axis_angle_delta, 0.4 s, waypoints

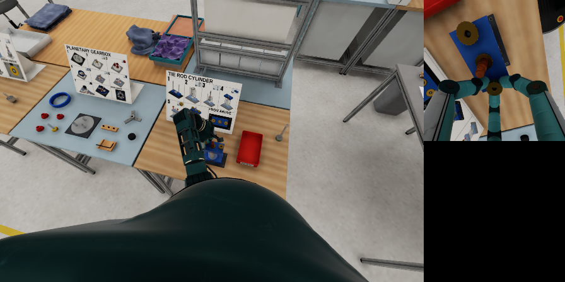R 504 141 955, 0 0 -100, -59 81 0, 18, tips 0 -18 151, 15 9 151, -15 8 151. Base. Camera 96 15 1720, 48 11 -87, 21 -98 0

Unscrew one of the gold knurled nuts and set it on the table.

position: 0.0 0.0 0.3; rotation: 0.00 -0.02 1.00 24.7; gripper: 2.9; thumb: 0.0 3.2 -2.2; index: -3.9 -2.3 -3.6; middle: 3.8 -2.2 -3.5
